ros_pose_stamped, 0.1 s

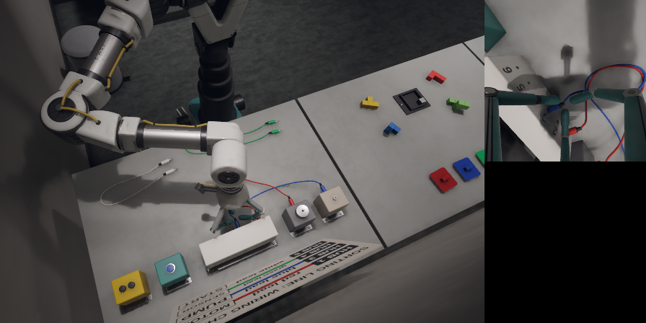R 619 -218 19, 19 -1 -98, -41 91 -9, 20, tips 0 -16 168, 14 8 168, -14 8 168. Base. Camera 815 -343 910, -36 23 -90, 45 89 5
pose: {position: {x: 0.6190, y: -0.2177, z: 0.0188}, orientation: {x: -0.214, y: 0.972, z: -0.025, w: 0.093}}
gripper: {position: 0.0198}
thumb: {thumb_x: 0.0000, thumb_y: -0.0164, thumb_z: 0.1681}
index: {index_x: 0.0141, index_y: 0.0078, index_z: 0.1679}
middle: {middle_x: -0.0143, middle_y: 0.0079, middle_z: 0.1677}
base: {forward: 0.0000, left: 0.0000, turn_left: 0.000}

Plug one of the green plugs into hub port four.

pose: {position: {x: 0.5933, y: -0.2079, z: 0.0434}, orientation: {x: -0.261, y: 0.961, z: -0.027, w: 0.081}}
gripper: {position: 0.0210}
thumb: {thumb_x: 0.0000, thumb_y: -0.0170, thumb_z: 0.1680}
index: {index_x: 0.0148, index_y: 0.0080, index_z: 0.1679}
middle: {middle_x: -0.0150, middle_y: 0.0082, middle_z: 0.1680}
base: {forward: 0.0000, left: 0.0002, turn_left: 0.000}
